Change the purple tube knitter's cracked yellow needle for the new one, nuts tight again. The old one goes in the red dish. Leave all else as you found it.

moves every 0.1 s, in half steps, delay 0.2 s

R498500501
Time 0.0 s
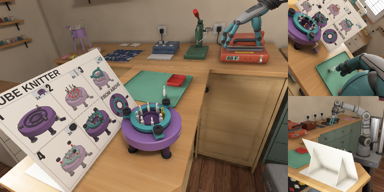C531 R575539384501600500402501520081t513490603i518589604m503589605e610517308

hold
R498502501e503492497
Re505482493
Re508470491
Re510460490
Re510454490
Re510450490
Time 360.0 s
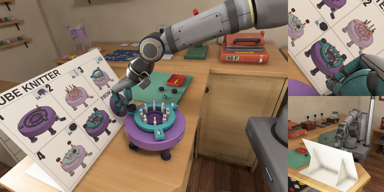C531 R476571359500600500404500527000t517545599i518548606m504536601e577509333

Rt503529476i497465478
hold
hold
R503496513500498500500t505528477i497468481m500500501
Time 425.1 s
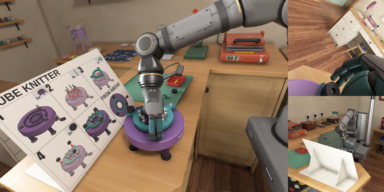C531 R501574332500600501489501401033t513516604i518563605m503562605e575509343

Rm500496500
Rt500498500i500497500m500496500
Rt500498500i500497500m501500500
R500500500500502500500i500497500
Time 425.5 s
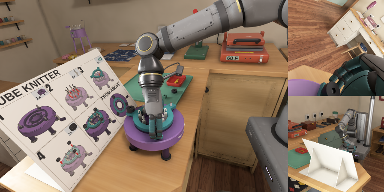C531 R501574332500600501488501401024t513520604i518558605m503556605e575509343

R500500500500532500500i500496500m500501500
R500500500500572500500t500502500i499500500m500499500
R501498502500606500500t501510498i499496499m500497499
R500498503500622500500t501513497i499495498m500496498
R500498503501626502500t501513497i500493498m500496499
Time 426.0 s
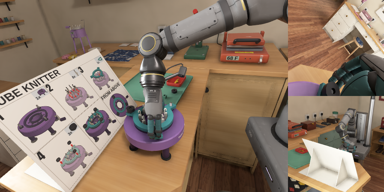C531 R501575332500600501474501403025t513518604i518555605m503556605e579507343

R500498503501624502500t501512497i500492497m500495498
R500498503500614503500t501514496i500490497m500494498
R500498503498600504500t502515496i499489497m500492498
R500498503498588504500i499488496m500492497
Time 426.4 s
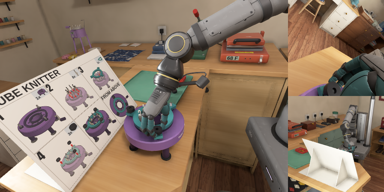C531 R501575331502600502418503442020t512523604i518555605m503556605e593502341

R497498503500582503500
R497498503500580500500m501491497
R498498504501580502500
R498498504501582502500m501492497
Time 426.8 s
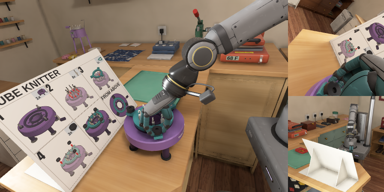C531 R500575331501600500400501492019t513524604i518555605m503556605e599500340

R498498504501582502500
R499496506501568502500
hold
R501498504503520500500
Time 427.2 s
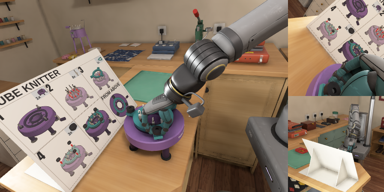C531 R500575331501600499407501536019t512523604i518554605m504556605e598500337

R501498504
hold
hold
Rt502511497i499492498m500494498
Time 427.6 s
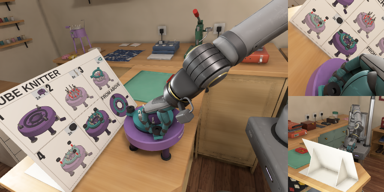C531 R500575331500600499415500552019t512523604i518554605m504556605e596501336

Rt501503499i500498499m500498499
Rt500499500i500501500m500501500
Rt500499500i500501500m500501500
Rt500498500i500502500m500502500
R501498504t500498500i500502500m500502500
Rt500494500i500506500m500506500
Rt501495500i499507500
hold
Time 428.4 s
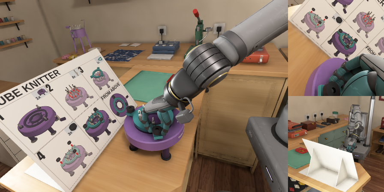C531 R500574332500600500415500552025t512520604i519557605m504558605e596501336

hold
R498500501500492500500
R500500500500464500500
R500500500499432498500
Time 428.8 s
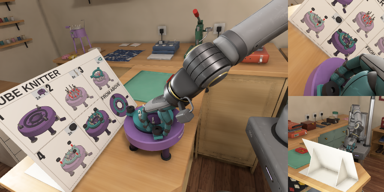C531 R500574332500600500415500552035t512516604i518564605m504564605e596501336

R503500500499414498500
R501498502500408500500
R500498503501410502500
R498498504500410503500
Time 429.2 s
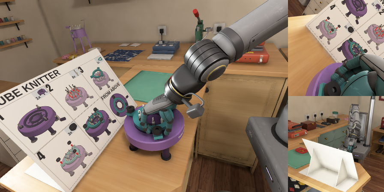C531 R500575331502600500403502526036t513516604i518564605m504564605e598500338

R498498504500406503500
R498498501498396501500
R497496500498384501500
R499496498497374503500
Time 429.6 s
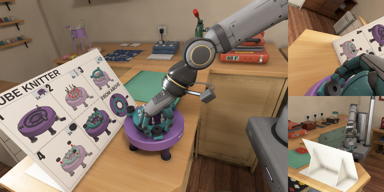C531 R501575331502600501403502476036t513516604i518564605m504564605e598500340

R499496498497370503500
R500498500496368501500e401542509
R500498503497380500500
R500500503499416498500
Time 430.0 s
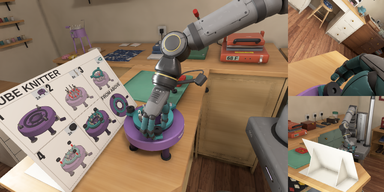C531 R501575331501600502438502421036t513516604i518564605m504564605e588503342

hold
hold
hold
hold
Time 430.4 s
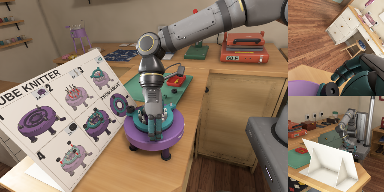C531 R501574332500600501487501401036t513516604i518564605m504564605e576509343

Rt500500501m500498500
Rt500504501i500496501m500495500
R500500503m500495500
Rt500505500i500495500m500495500
Rt500506500i500494500m500495500
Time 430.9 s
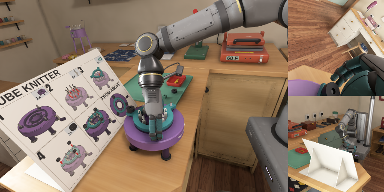C531 R501574332500600501489501401032t513517605i518562605m504561605e575509343

Rt500506500i500493500m500495500
Rt500500499m500494500
Rt500503499i500496499m500498499
R501500502t502523492i500486495m500493497
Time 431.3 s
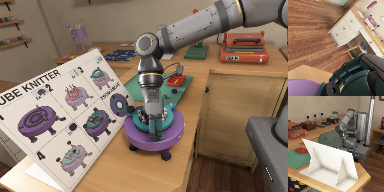C531 R501574332500600501489501401023t513521605i518556606m504556606e575510343

Rt505540481i499476489m500488494
Rt507547472i499470484m500484492
R501498502500512500500
R501498502498528501500t507542476i498472485m501485493
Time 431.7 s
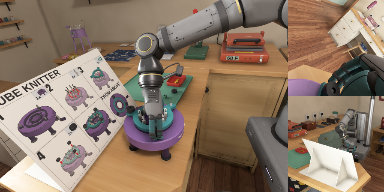C531 R501575332500600501489501401019t512523604i519554605m503554605e575510343

R500498500498542501500t507536482i499476489m502488495
R500498500500550500500t508535483
R500498500500540500500t509539479i499474488m502486494
R500498500500526500500t510543474i499472485m501484492
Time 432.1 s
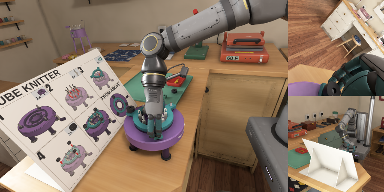C531 R501575332500600501474501404018t509523604i518554605m503554605e578508343

Rt511545472i499470484m501483492
hold
Rt513545472
hold
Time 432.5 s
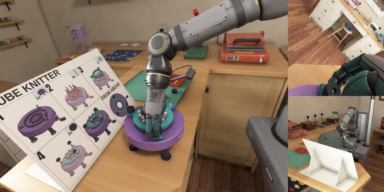C531 R501575332500600501460501408018t508524604i518553605m505555605e582506342

hold
R501498502500514500500
R498498501500528500500t513545471
R498498501500538500500
R498500501500540500500
R500498503500530500500
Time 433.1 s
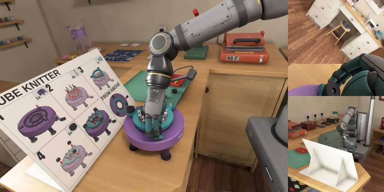C531 R501575332500600501454501411018t508523604i518553605m506555605e583505342

Rt515545471m498482491
hold
hold
Ri499469483m503486493
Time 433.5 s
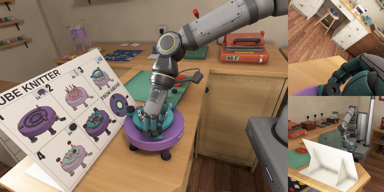C531 R501575332501600501439501420018t509524604i518553605m504555605e587503341

hold
Rt504526490i499482494m502494498
Rt498500500i501500500m499500500
Rt498499500i501500500m499500500
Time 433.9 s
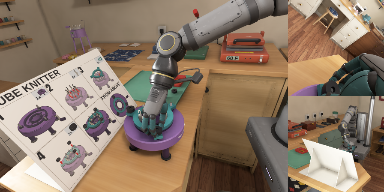C531 R501575332501600501439501421017t515524604i517555605m501552604e587503341

R502500499t499498500i501501500m499501500
Rt500499499i500501499m499501499
Rt500498499i500502499m499502499
Rt500492500i499508500m500509500
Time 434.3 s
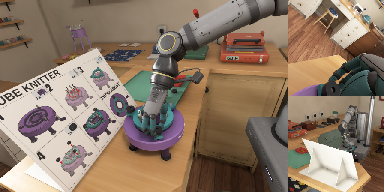C531 R501575332501600501439501421022t513521605i518557606m500554605e587503341

Rt500493500i500507500m502509500
Rt499496500i500504500
Rt499500501i500499500m503502501
Rt500501500
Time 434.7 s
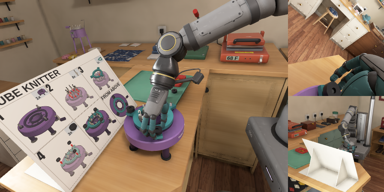C531 R501575332501600501439501421034t513515604i518563605m500561605e588503341

R500500503i500499500
R500500503500484500500t500501500m501500500
R500500503500454500500
R500498503500428500500
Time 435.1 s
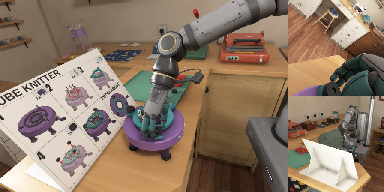C531 R501575332501600501439501421035t513515604i518563605m503563606e588503341

R501498504500412500500
R501500504500422500500
R501500504499448498500
hold
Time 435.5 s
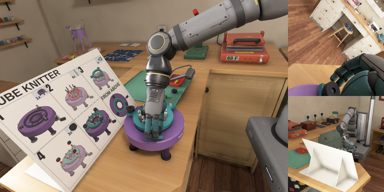C531 R501574332500600502467501406034t513516605i518563605m503563605e581506343

hold
hold
hold
hold
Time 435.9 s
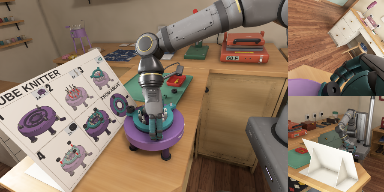C531 R501575332500600501489501401034t513516605i518563605m503563605e575510344

hold
Rt500505500i500495500m500495500
hold
Rt500505500i500495500m500495500
Rt500505500i500495500m500495500
Rt500505500i500495500m500495500
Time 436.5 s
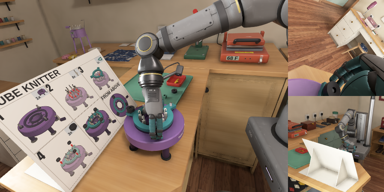C531 R501575332501600501489501401027t513519605i518559605m503559605e575510344

Rt500505500i500499500m500499500
R501500502500510500500t501513496i499492497m500496498
R500500500501526502500t502526490i499483494m500491496
R500500500501540502500t504535483i499476490m501486494
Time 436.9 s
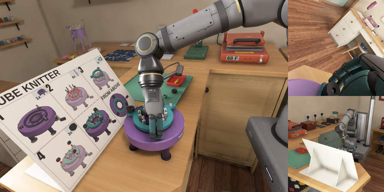C531 R501574332501600501489501401022t513522605i518557606m503557606e575510344

R499498498500548500500t503527488i499481493m501489496
R497498500498542501500t503524490i499484494m501490496
R496498501498528501500t505528487i499482493m500489495
Rt507532485i499481492m500487495
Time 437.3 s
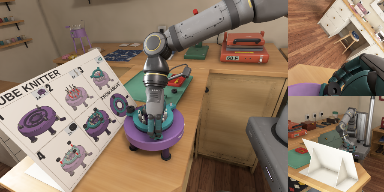C531 R502575332501600501468502405018t511524604i518554605m504556605e579507343

Rt508533483i499480491
Rt508533484m500486494
hold
hold
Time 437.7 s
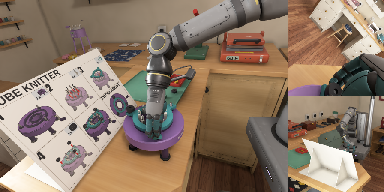C531 R501575332500600501460501408018t510525604i515554605m503557605e582506343

R498498504500516500500
R498498504500530500500
R499498506500540500500
R499498506500542500500
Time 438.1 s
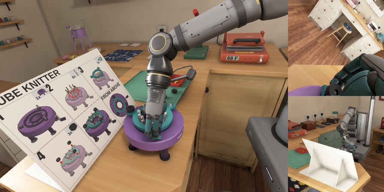C531 R501575331500600501457501410017t510525604i514553604m502556605e582505342

R498498507500532500500
hold
hold
hold
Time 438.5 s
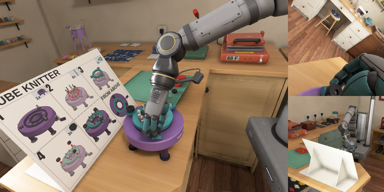C531 R501575331501600501440501420017t509525604i514553604m502557605e587503342

hold
Rt508525490i502484494m501489496
Rt503509498i501495499m501496499
Rt500499500i499500500m500501500
Ri498501500m500501500
R499500506t500498500i499501500m500501500
Rt500498500i499501500m500501500
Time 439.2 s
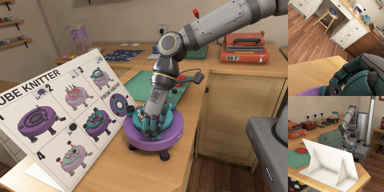C531 R501575331501600501439501421020t509524604i516555605m502558606e588503342

Rt501493500i499505500m500505500
Rt502493500i501508499m501506499
Rt503494500i502508499
Ri503506500m501500500
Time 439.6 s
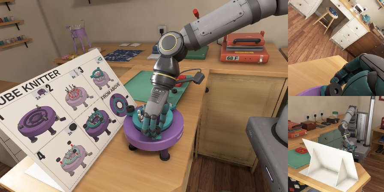C531 R501575331501600501439501421026t509521604i514558605m502561606e588503342

Rt502499500i502500500m501498500
R496498501i501497501
R493498504500496500500
R493498504500470500500m500499500
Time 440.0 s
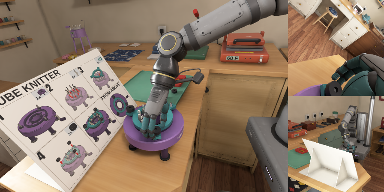C531 R501575332501600501438501421037t512516604i517566605m503564605e588503342

R496500501500442500500
R498500501500422500500
R500500503500418500500
R500500503500438500500
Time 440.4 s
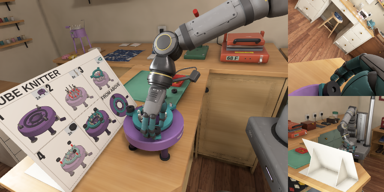C531 R500574332500600501449501414034t513516604i517562605m504563605e584505342

hold
hold
hold
hold
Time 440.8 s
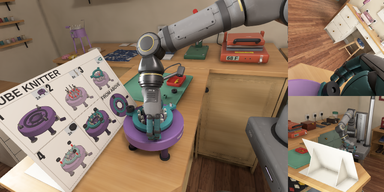C531 R500575332500600501484501401034t513516604i517562605m504563605e576509344

Rt500502501i501497500m500497500
Rt500504501i501494500m500495500
Ri500494500
Rt500505500i500494500m500495500
Rt500506500i500499500m500495500
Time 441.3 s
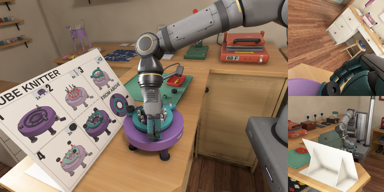C531 R500575332500600501486501401031t513517605i518560606m504560605e575509344

Rt500506500m500499500
Rt500501499i500497499
Rt501514496i499488497m500495498
Rt503526490i499479493m500489496
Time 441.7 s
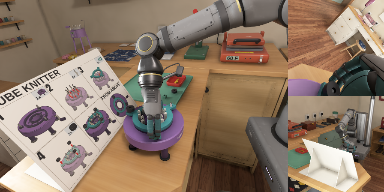C531 R500575332500600501485501401023t513522605i518558606m504557606e575509344

Rt503530487i499477491m500488495
R500498503500502500500t503525490i499482493m500491496
R500498503500518500500i498482493m501492497
R498498501500536500500
R498498501500550500500t504527488i498480492m501490496
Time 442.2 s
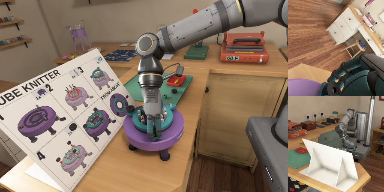C531 R500575332500600501485501401019t512524604i520555605m503556605e575509344

R498498501500556500500t505524491i498482494m500492497
R498498501498558501500t506528488i498480492m500490496
R498498501498556501500t509531486i497479491m500489495
R500498503500542500500t511534484i497477490m501487495
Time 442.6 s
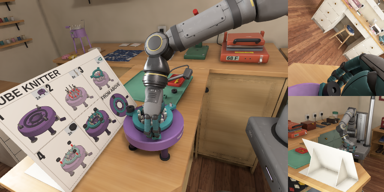C531 R500575332501600501460501409019t509523604i520554605m503556605e580506343

R498498501500524500500
R498498504i495480490m500486494
hold
hold
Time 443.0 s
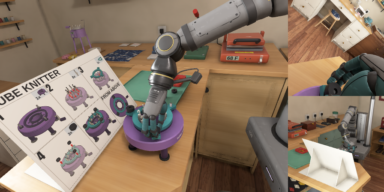C531 R500575331501600501441501419017t511525604i519552605m504557605e586504342

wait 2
Rt506525490i502484494m502489496
Rt502509498i501495499m501496499
Rt500499500i500501500m500501500
Rt500499500i499501500
Rt500498500i499501500m500501500
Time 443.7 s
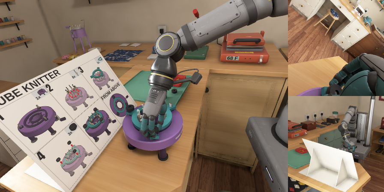C531 R500575331500600501440501420017t512525604i515553605m502557605e586504342

Rt500498500i499501500m500501500
Rt500493500i499504499m500505499
Rt501491500i501509499m501508499
Ri502510499
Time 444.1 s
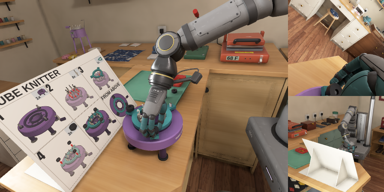C531 R500574331500600501440501420022t512523604i515556606m501560606e587504342

Ri503509500m502502500
Ri502502500m501499500
Rt500499501i502499501
hold
